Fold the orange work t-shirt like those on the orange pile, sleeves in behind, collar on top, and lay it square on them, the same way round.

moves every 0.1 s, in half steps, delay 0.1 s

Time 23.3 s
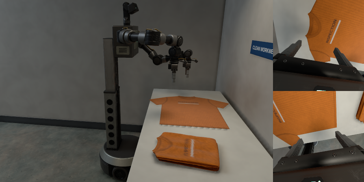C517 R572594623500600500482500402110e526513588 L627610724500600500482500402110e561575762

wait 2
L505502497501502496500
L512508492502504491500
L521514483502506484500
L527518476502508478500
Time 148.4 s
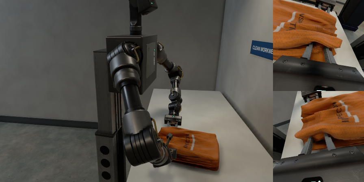C517 R537657485527547584595500470040e497584383 L551657529473547416405500530038e578583635

R496498486 L504496511
R495496483 L504496514
R494496482 L505496517
R494494482 L505496519
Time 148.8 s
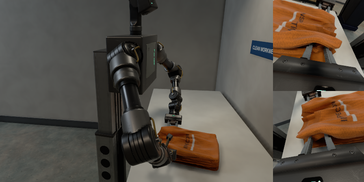C517 R536657482527547584595500469040e496582381 L552656532473547416405500530038e577581637

R494496482 L505496519
R493496479 L507496521
R495498478 L507498521
R495496478 L507498521
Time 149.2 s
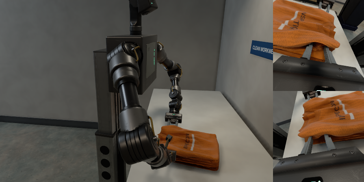C517 R535656478527547584595500469040e494580379 L553656536473547416405500530038e577579639

R493498479 L505498519
R493498479 L507496521
R493498479e496486492 L505496519
R493496479 L505496519
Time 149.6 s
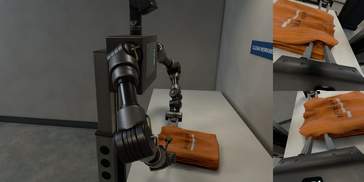C517 R534655474527547584595500470040e492578378 L555655540473547416405500530038e576576642

R493496479 L507498521
R493496479 L507498521
R493496479499500502500 L505496519
R493496479497500500500 L505496519503500500500
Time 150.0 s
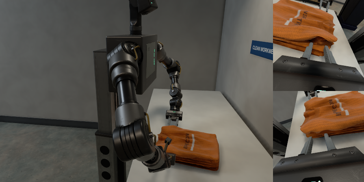C517 R532655470527547584595500470040e490575376 L556655543473547416405500531038e576574644

R495496478497500500500 L507496521
R493494479497500500500 L507496521503500500500
R493494479 L507494521503500500500
R496494479496500502500 L507492521504500498500e505478509
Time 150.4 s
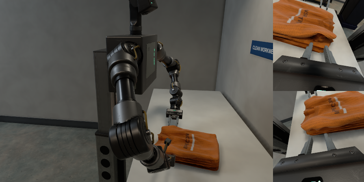C517 R531654466527549583595500469040e488572374 L557654547473549417405500530038e575571647

R502488471486500504500 L517486521514500496500e509466515
R511478463477500507500 L530478524522500492500e513456516
R518472461471500508500 L537472521527500491500e514454514
R522470466471500508507 L535472517529502492507
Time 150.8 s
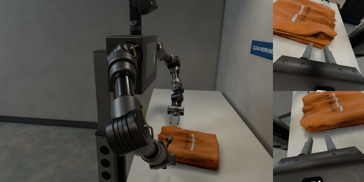C517 R532651460525558577595500469040e487566371 L561650552475558422405500530038e576565649

R523470477473500509500 L532470508529502492500
R527470486473500509514 L533470500529500492515
R531470494473500509500 L531470494527500491500
R532468498473500509507 L528470487527500491507
